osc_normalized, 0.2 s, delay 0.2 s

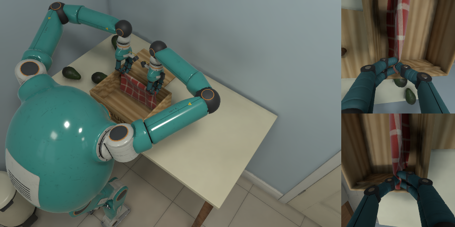R 417 -88 162, -12 0 -99, 99 -1 -12, 0, tips 0 -5 146, 12 6 147, -12 7 147. L 422 103 162, -13 0 -99, -99 2 13, 0, tips 0 2 144, 12 -10 146, -12 -11 145. Base. Camera -207 -582 1135, 48 30 -82, 60 -80 6

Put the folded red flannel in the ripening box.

[-0.107, -0.002, -0.111, -0.009, 0.042, -0.005, 1.00, 0.000, 0.000, 0.000, 0.000, 0.000, 0.000, 0.000, 0.000, 0.000, -0.106, 0.000, -0.104, -0.005, 0.037, 0.000, 1.00, 0.000, 0.000, 0.000, 0.000, 0.000, 0.000, 0.000, 0.000, 0.000, 0.000, 0.000, 0.000]
